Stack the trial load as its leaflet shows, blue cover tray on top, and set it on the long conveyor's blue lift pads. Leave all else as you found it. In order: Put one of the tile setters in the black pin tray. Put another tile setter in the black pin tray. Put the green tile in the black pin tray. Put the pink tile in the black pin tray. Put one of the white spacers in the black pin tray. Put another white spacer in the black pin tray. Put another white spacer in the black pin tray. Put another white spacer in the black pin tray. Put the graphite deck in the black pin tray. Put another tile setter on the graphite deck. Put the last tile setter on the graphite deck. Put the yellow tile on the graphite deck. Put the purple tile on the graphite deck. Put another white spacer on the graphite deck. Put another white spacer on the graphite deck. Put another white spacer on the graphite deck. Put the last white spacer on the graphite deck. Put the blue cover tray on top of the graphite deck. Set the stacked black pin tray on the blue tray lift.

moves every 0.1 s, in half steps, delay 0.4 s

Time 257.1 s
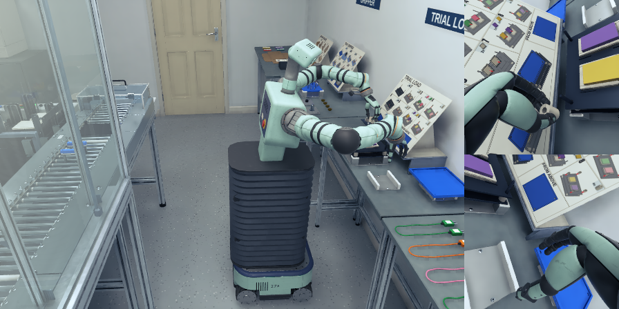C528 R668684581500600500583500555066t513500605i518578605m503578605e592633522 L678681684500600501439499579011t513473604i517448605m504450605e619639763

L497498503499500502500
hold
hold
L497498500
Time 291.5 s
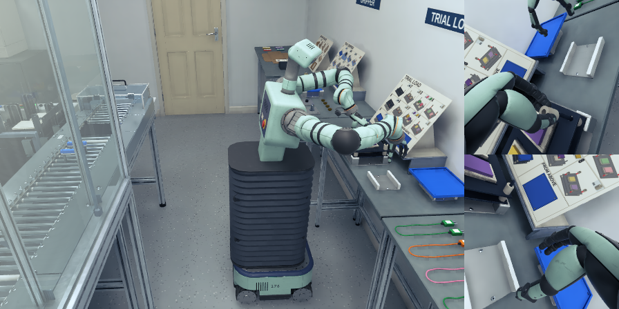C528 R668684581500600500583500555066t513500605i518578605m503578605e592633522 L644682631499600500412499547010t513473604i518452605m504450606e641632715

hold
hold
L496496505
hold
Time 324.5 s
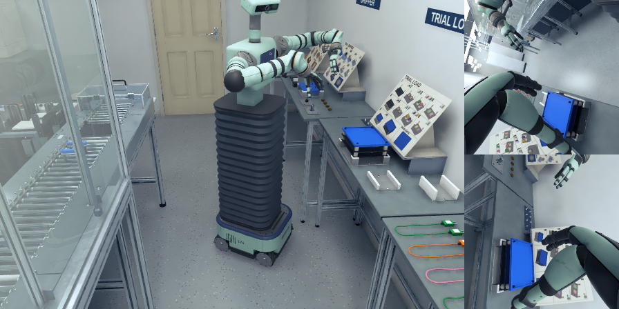C528 R592631645531594484566491575080t513489603i518589604m503589605e500603603 L638631729526594477545509589081t513510603i518411604m503411605e624605828

R524542503476468487500 L520558465496548459500
R534558503465456483500 L522564463497550455500
R539568504456452480500 L521564460498550451500
R539572504450452481500 L521564460499548449500
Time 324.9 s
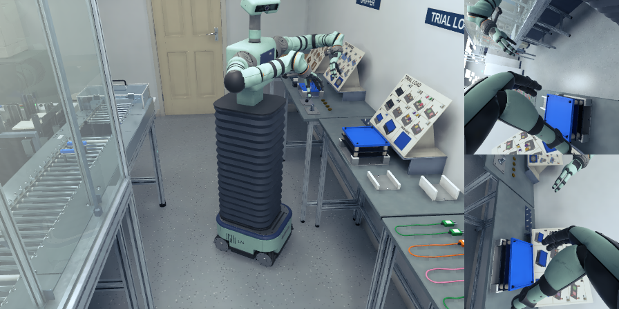C528 R593632645532593482563492577080t513489603i518589604m503589605e501604603 L640636726532590472558504581081t513510603i518411604m503411605e626610825

R539572504448454481500 L522564463502546446500
R540572506443456483500 L522564463502542443500
R540572506441460486500 L521564460502540443500
R541572504438464486500 L523566462501538440500
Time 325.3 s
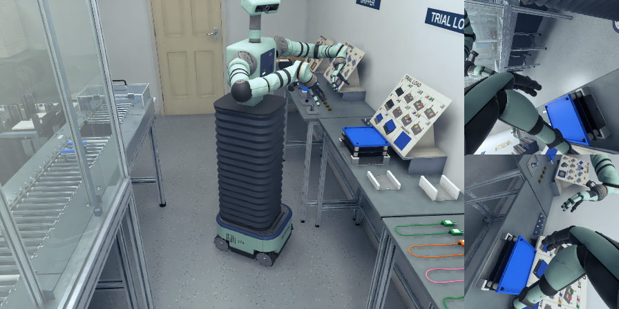C528 R601645645549583473537508592080t513489603i518589604m503589605e508616603 L645650717546576455582482554081t513510603i518411604m503411605e629624816

R543574503437466487500 L523568462504534437500
R543574503434470488500 L524568460503530436500
R541574504431476488500 L525568459502526433500
R541574504431480491500 L524568460502522433500
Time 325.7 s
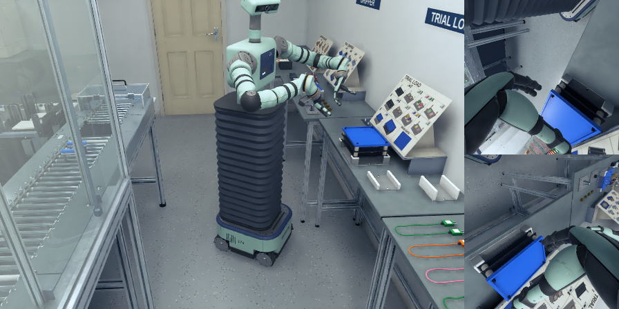C528 R611661645569562463509544589080t513489603i518589604m503589605e518628607 L651665707555556438581447525081t513510603i518411604m503411605e629636807

R538574502433486492500 L522568466501518438500
R534574500437490490500 L519566472502514443500
R527568500448492492500 L515560476501510453500
R522558496460496494500 L511552481499506465500
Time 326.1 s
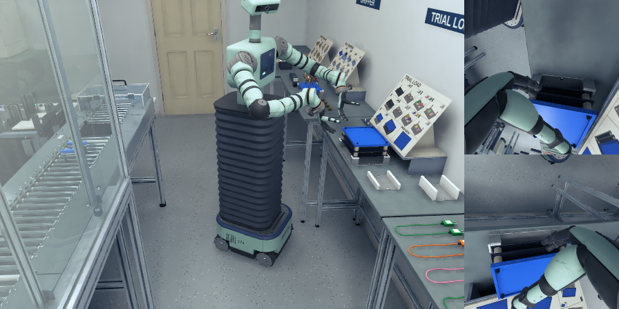C528 R622677645583534457496582558080t513489603i518589604m503589605e527640614 L657680697559530425551414506081t513510603i518411604m503411605e624648800

R522542490471498496500 L513536479498504477500
R526526485484500497500 L515520473501502487500
R531512482493500499500 L519506469500500494500
R533502481 L521500470e503498460
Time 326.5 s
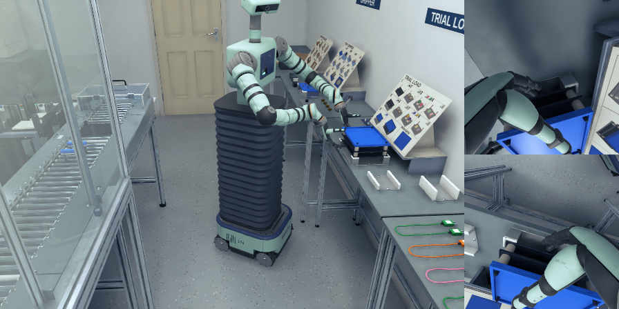C528 R630693645589509455498599515080t513489603i518589604m503589605e535651624 L662694690556507418512401500081t513510603i518411604m503411605e618658793

R530498484 L518496473500498500500
R525496487 L514496478
R515496492 L509494484
R510496495 L504496493
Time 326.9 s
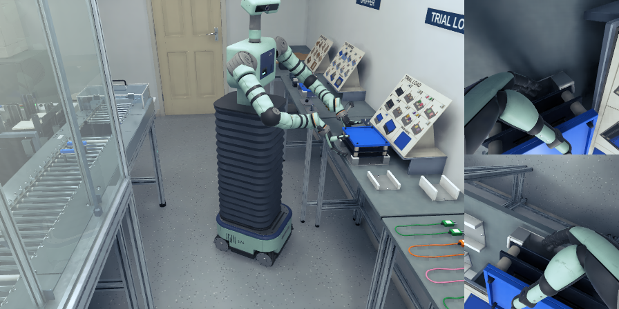C528 R637700642590500455500600500080t513489603i518589604m503589605e541653629 L666700684555500416500400500081t513510603i518411604m503411605e616661786

R504496498 L500496497
hold
hold
hold
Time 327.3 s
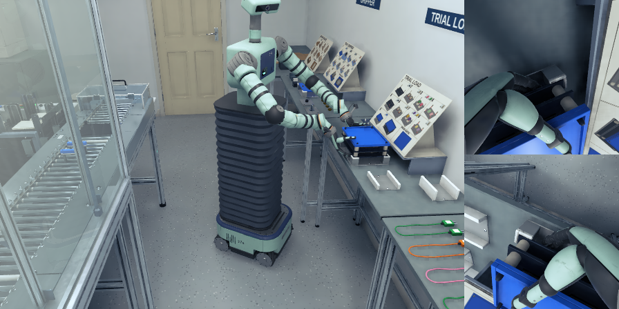C528 R643700639589500455500600500080t513489603i518589604m503589605e545651630 L669700678555500417500400500081t513510603i518411604m503411605e617660779

hold
R499496502
L497496500
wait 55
Rt500508502i500493502m500498500 Lt500496501i499507502m501503500
Rt500510502i500490502m500495500 Lt500494502i499511502m501505500
Rt500509501 Lt500494501m500505500
Ri500495500m500495500 Lt500499500i500502500m500505500
Rt500499500i500501500m500495500 Lt500503499i500499500m500505500
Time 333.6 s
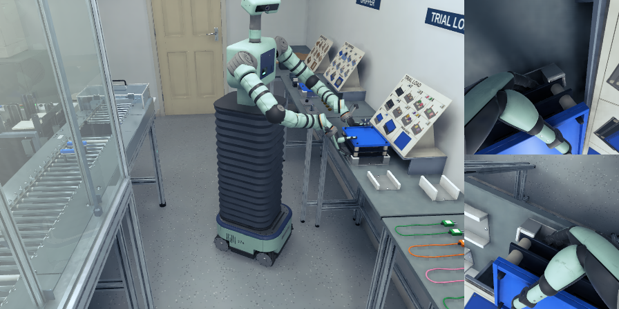C528 R644700639589500455499600500080t513489603i518589604m503589605e545651631 L669700678555500417500400500081t513510603i518411604m503411605e617660778

Rm500495500 Lm500505500
Rt500498500m500495500 Lm500505500
Rm500495500 Lt500493501i500506501m500502500
Ri500501500m501500500 Lt500481503i500513502m500505501
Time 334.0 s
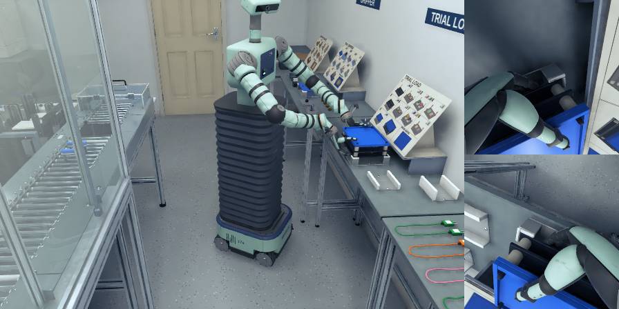C528 R644700639589501455499600500071t513499605i518580606m503584605e545651631 L670700678555500417500400500075t513504605i518417605m503416605e617660778

Rt500509501i499495501m500498500 Lt501468501i500521501m500509500
Rt500521501i499487501m500494500 Lt501464498i499525501m500512500
Rt501534498i499478500m500489499 Lt501469497i499525500m500513499
Rt501533497i499478500m500487499 Li499527500m500515499
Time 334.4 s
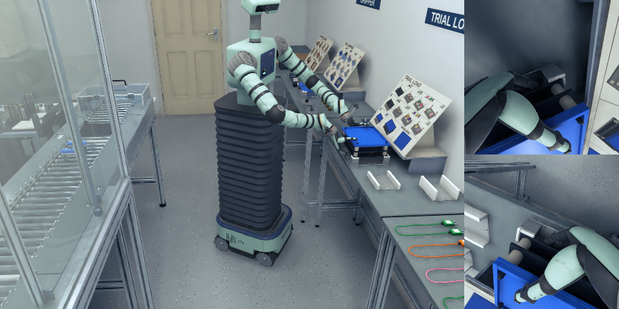C528 R644700639589501455499600500072t513496605i518582606m503579605e545651631 L669700678555500417500400500078t513507604i518416605m504419605e617660778

Rt501532496i500477499m500484498 Li499528499
Ri500477499 Lt501474497
hold
Ri499477499
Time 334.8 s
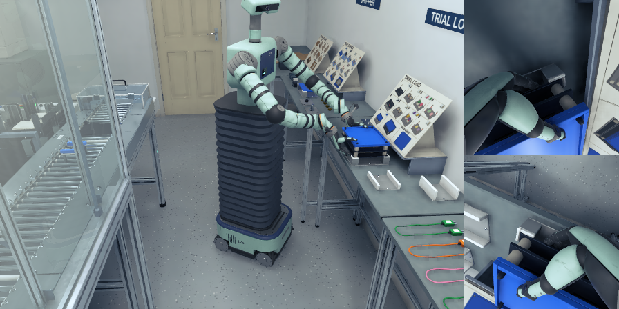C528 R644700639590501455499600500063t513503605i518579606m503579605e545651631 L669700678555500417500400500062t513494606i518419605m503419605e617659778

Li500526499
hold
hold
hold
hold
hold
Lt500474497
Rt501530496
hold
hold
hold
hold
hold
hold
hold
hold
Ri500477499
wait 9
Rm501484498
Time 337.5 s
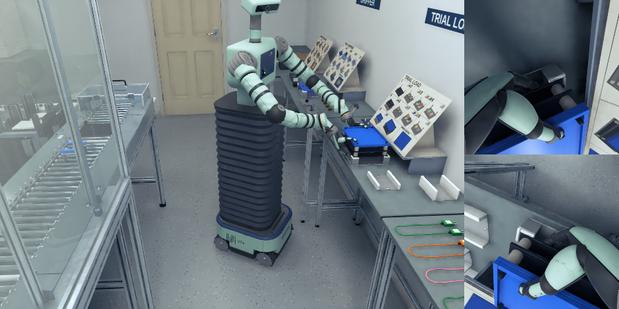C528 R644700639590502455499600501060t513505605i518578606m504578605e545650630 L670700678555501417501400499061t513493605i518420605m504420605e617659778

hold
Li499527499
hold
R496496502 Lm501514498
hold
hold
Lm500514499
hold
hold
Lt501474498
hold
hold
Li499526499
Lt501473497
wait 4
R496492502 L497492500
R496488502 L497486500
R496484502m500484498 L496482502
R496476502t501528496i499476499 L496474502t501475498
R493468502m500483498 L492468503i499527500
R489464501498496496500i499475499 L483464504497496497500
R487464499498492496500 L473464506497492497500
R484464497498488499500m500482498 L462464507498488499500i499528499
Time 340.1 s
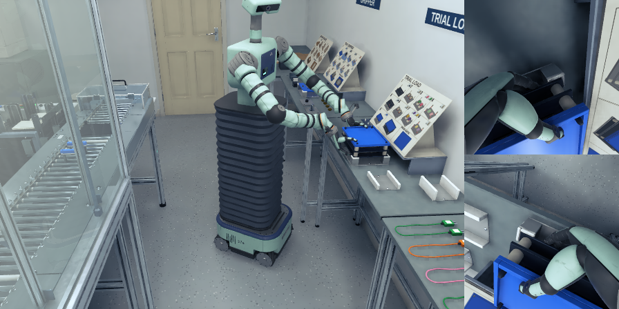C528 R644699639590502455498600501059t513507605i518579606m504579605e545650630 L670699678555501417501400499060t512492605i518419605m504420605e618659779

R478462494498484499500 L454466507498484499500
R474464493500480497500t501526497 L445466508498480499500t502475497
R471466494500476497500 L436466510498476499500
R470466495498476499500 L431466509497474497500e439544479
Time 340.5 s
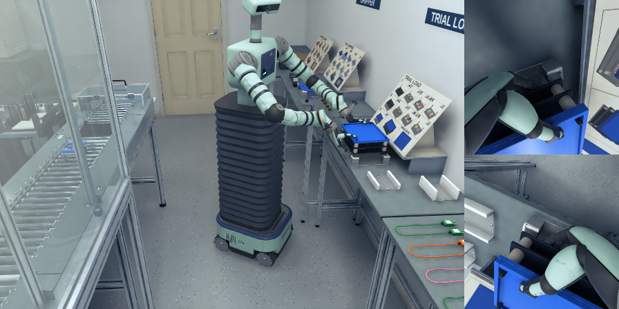C528 R642694639591501458499600501059t513508605i518579605m504579605e543648626 L667693678558501418500400499061t512492605i518419605m504419605e617660781

R470466495498476499500 L431466506497474497500e434542472
R471466496500476497500 L432468508498474499500t502476498e443532469
R474466496500474497500 L432468508498474499500e461520469
R474466496500474497500 L431468506497474497500e472510468
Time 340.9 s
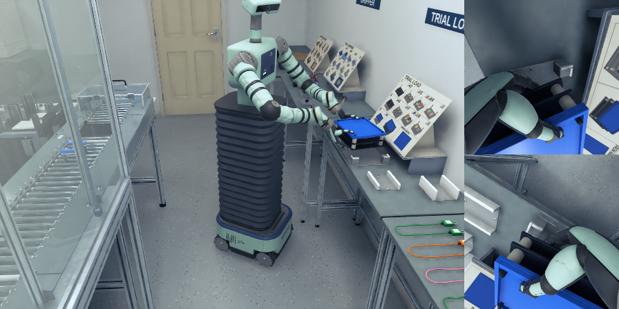C528 R638688638596501472499600501059t513508605i517580605m503579605e537641618 L656688680569501427501400499060t512492605i518419605m504420605e609667781

R474468499498476499500 L432468505497476497500e463510463
R476468500498476499500 L435468505498476499500e447514457
R476470500500478497500 L439470503498476499500e439514455
R480472501500482497500 L448474502498480499500e446508461
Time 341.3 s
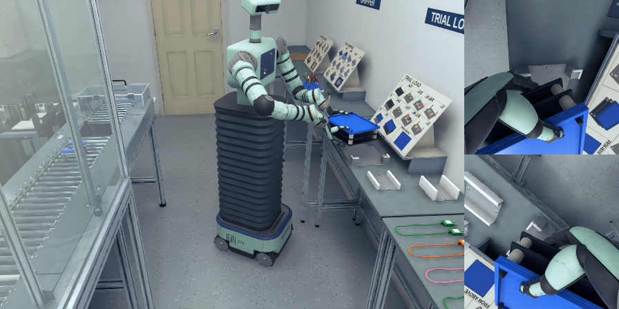C528 R632682637600501491499600500059t512507605i517579605m503579605e529632611 L642682682581501442501400499061t512492605i517419605m504420605e597675775

R486476501500484497500 L456478502498486499500t503475497e467502471
R490482502500488500500 L470484503498490499500e487498481
R495486503500494500500 L483488504498492499500e498496487
L492492503t503476498
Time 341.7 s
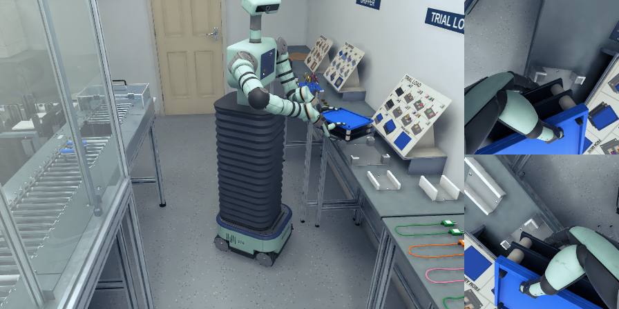C528 R626677637600501508499600500059t513507605i517579605m503579605e524622606 L629676683591501457500400499061t512492605i518419605m504420605e586678766

R499492504
hold
L496492505
hold
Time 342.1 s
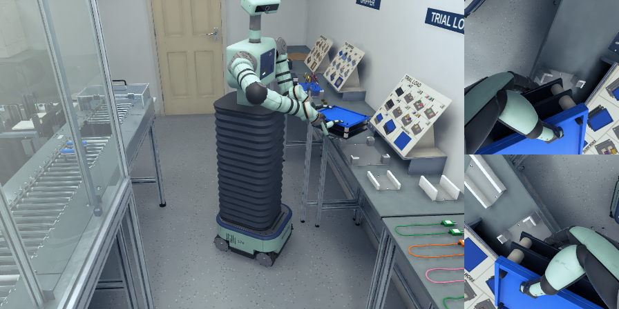C528 R624674637599501517499600500059t512507605i517579605m503579605e522617605 L622673683594501465501400499060t512492605i518419605m504420605e581678762

hold
hold
hold
hold
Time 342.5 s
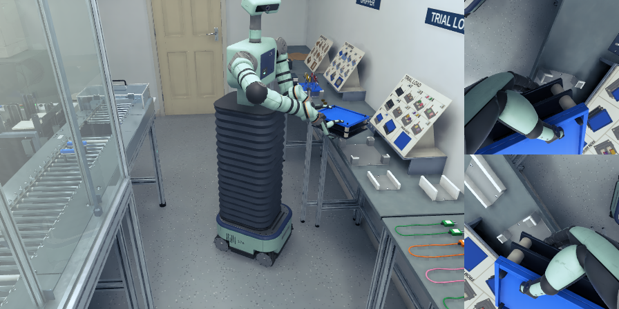C528 R624674637599501517499600500059t512507605i517579605m503579605e522617605 L622673683594501466501400499061t513492605i518419605m504420605e581678762

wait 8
Lt503475497
hold
hold
hold
Lt503476498
Lm500515498
hold
hold
hold
hold
hold
Lm500515499
B499500498
B499499494
B498496488
B497494482
R494494500500500497500 B496492477
B495489471
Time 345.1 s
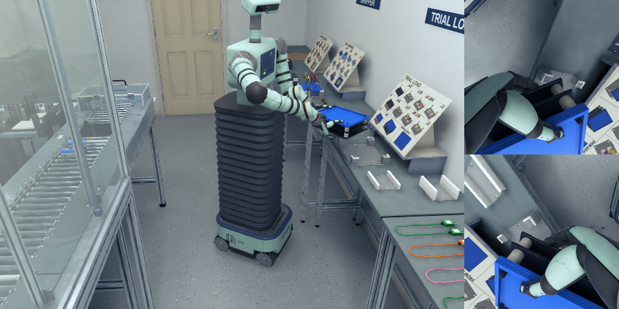C528 R624674637599501516499600500059t512507605i517579605m503579605e522617605 L622674683594501466501400499061t513493605i518419605m503420605e580678762

R496492502i500474499 B494488466
B493486460
B492484455
B492483450
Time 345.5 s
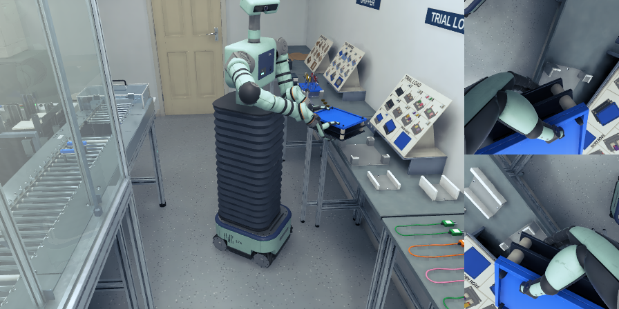C528 R617674631599501511499600500059t512507605i517579605m503579605e513617604 L617674677592501461501400499061t513493605i518419605m503420605e579678757

B491482446
B489480442
B488478437
B488477433
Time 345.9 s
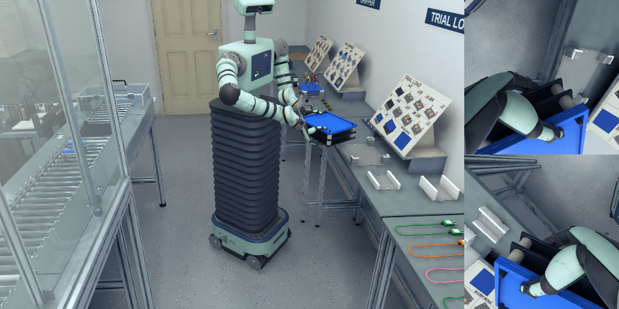C528 R598674617600501499499600500059t512507605i518579605m503579605e491617603 L604674663587501450500400499061t513493605i518419605m503420605e576678747

B487476430
B486475427
B486474424
B486473422
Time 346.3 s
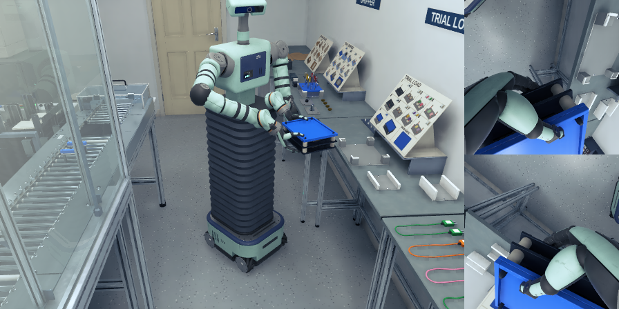C528 R567674601598501482499600500059t512507605i518579605m503579605e460617606 L581674645576501435500400499061t513493605i518419605m503420605e569678733

B485472420
Rt502527496 B485472418
B485472417
B484472417
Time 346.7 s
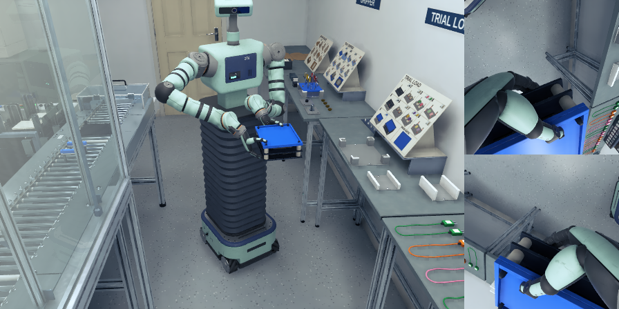C528 R525674589592501460499600501059t512507605i518579605m503579605e422617619 L549674629560501420500400499061t513493605i518419605m503420605e557678718

B484471416
Rt502526497 B484471416
B484472416
B485472418
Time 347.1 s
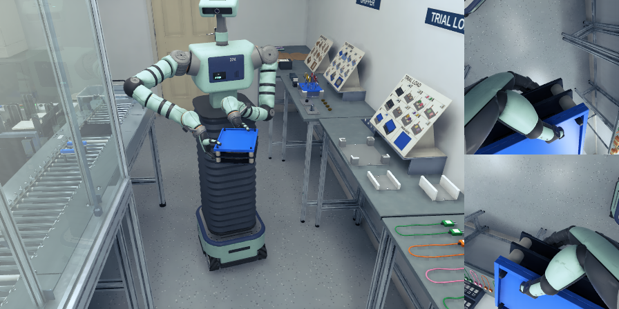C528 R476674587579501438500600501059t512508604i518579605m503579605e384617642 L509674620538501407500400499061t513493605i518419605m503420605e539678704

B485472419
B485473420
B486474423
B486474426
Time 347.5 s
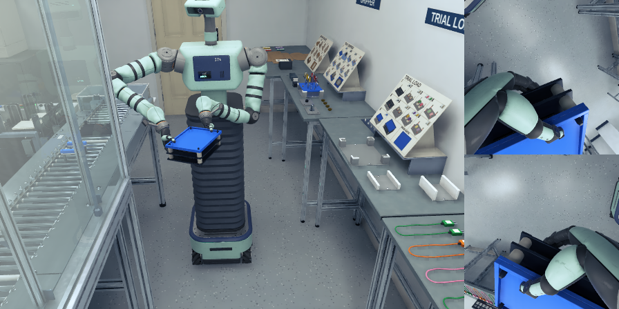C528 R427674598560501420500600501059t512508605i518579605m503579605e352617675 L468674622513501401500400499061t513493605i518419605m503420605e518678695

B486475428
B487477431
B488478435
B489479439
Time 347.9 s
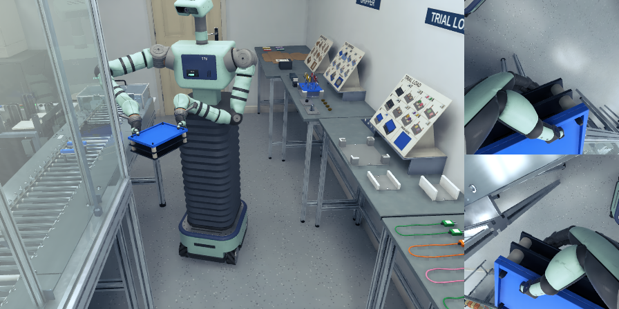C528 R385674620539501408500600501059t512507605i518579605m503579605e331617712 L430674633488501401499400499061t513493605i518419605m503420605e497678691

B490480443
B491482448
B492484453
B493485457
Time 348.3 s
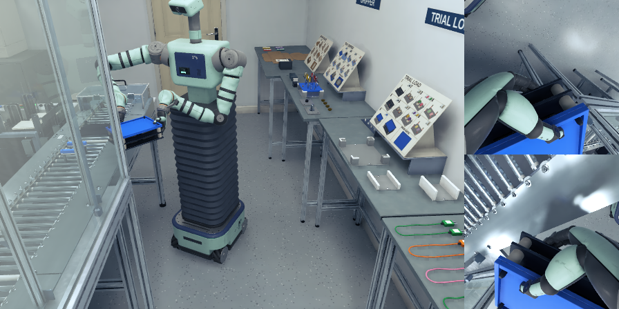C528 R354674647518501402500600501059t512507605i518579605m503579605e321617749 L400673650467501405499400500061t513493605i517419605m503420605e478678693

B493487462
B494489468
B496491474
B497493479
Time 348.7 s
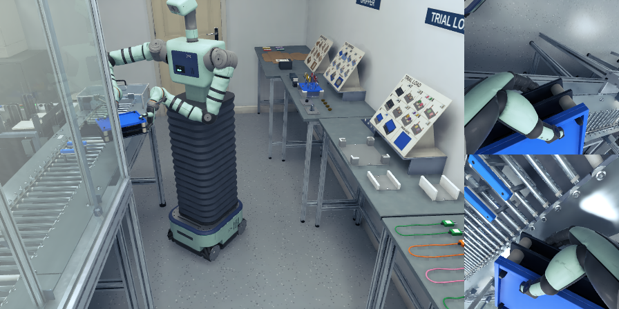C528 R334674672502501400500600501059t512507605i518579605m503579605e318617777 L380674667452501412499400500061t513493605i517419605m503420605e464678696

Rt503527496 B497495485
B498496491
hold
hold
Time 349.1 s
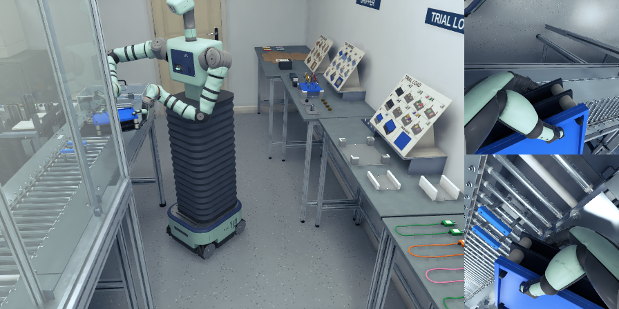C528 R324674689492501400500600501059t512507605i518579605m503579605e319617795 L370673680444501417499400500061t513493605i517419605m503420605e456678700

Rt502526497
Li499528499
hold
hold
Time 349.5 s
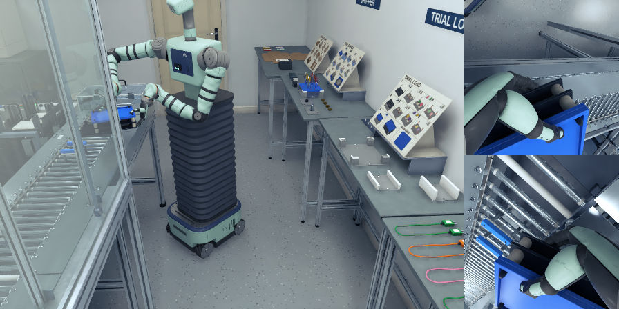C528 R321674694489501401500600501059t513508604i518579605m503579605e319617801 L366673684441501419499400500061t513492605i517419605m503420605e453678701

R505496504500500500500 L503496503500500500500
R504496501 L504496501
hold
hold
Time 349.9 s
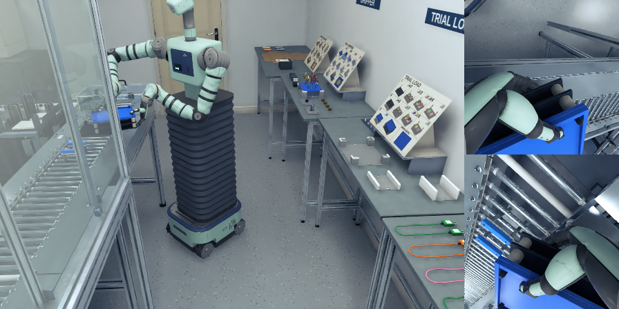C528 R321674694489501401500600501059t513508605i518579605m503579605e319617801 L367674683441501419499400500061t513493605i517419605m503420605e453678701

hold
hold
hold
hold
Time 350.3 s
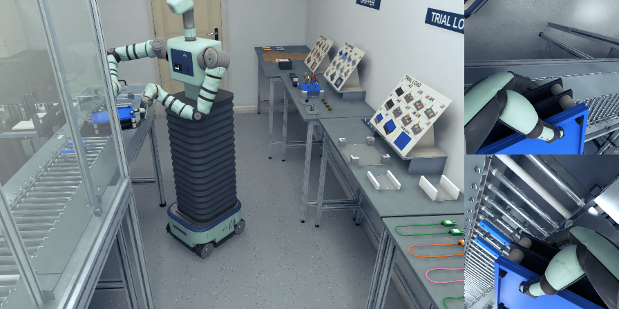C528 R321674694489502401501600502059t513508605i518579605m503579605e319616801 L366674683441502419498400499061t513492605i517419605m503420605e453678702

hold
R504492501
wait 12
Lt502475497
hold
hold
Ri499474499 Lt502476498
hold
hold
hold
Li500528499
hold
hold
hold
hold
hold
hold
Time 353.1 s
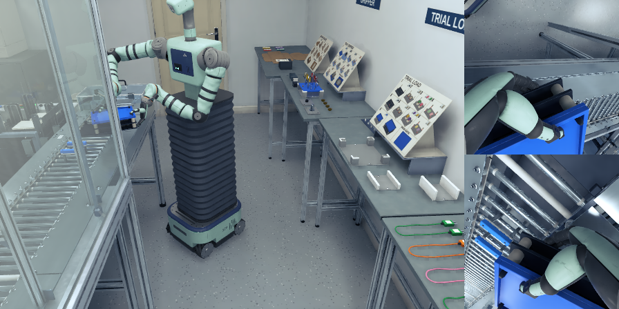C528 R321674694489502401500600502059t513508604i517579605m503579605e319616801 L367674683441502419499400499060t513492605i518419605m503420605e453678702

hold
hold
hold
hold
hold
hold
hold
hold
Rt501526496
hold
hold
hold
Rt502526497
hold
hold
hold
hold
hold
hold
hold
hold
hold
hold
hold
hold
hold
hold
hold
hold
hold
hold
hold
hold
hold
hold
hold
hold
hold
hold
hold
Li499529499
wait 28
Lt503475497
hold
hold
Lt502476498i499529499
hold
hold
hold
hold
hold
hold
hold
R500494497499502502500 L498494496499502502500
R492494493499504502500 L491494489499504502500e489490470
R481494486497506500500 L480496477499506502500e482482450
R472496478497508500500i500473499 L468498464500508503500e479476445
R464498471499510502500 L458498453500510503500
R457498468500512500500 L451498450499512502500
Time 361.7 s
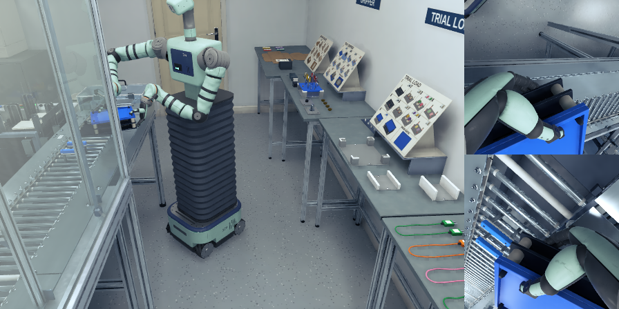C528 R321674694488502401500600502059t513508605i517579605m503579605e319617800 L366674683440501420498400499060t513493605i518419605m503420605e453677701

R454498468500514500500 L447500448499514502500
R455498469499514502500 L448498447499514502500
R455498469499514502500 L450498448502514501500
R455496466499514502500 L447498448502516501500
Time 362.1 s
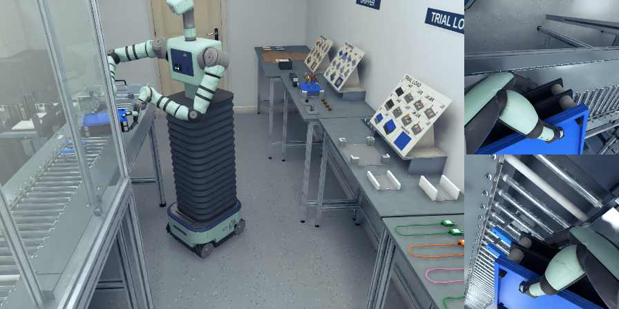C528 R312675688482502402500600501059t513508605i518579605m503579605e319617796 L357675674435501424499400499061t513493605i518419605m503420605e449673690

R455498466499514502500 L448498447499516502500
R457498468500514500500 L448498447499514502500
R457498468500514500500 L448496447500514503500
R457496468499514502500 L448496450500514503500
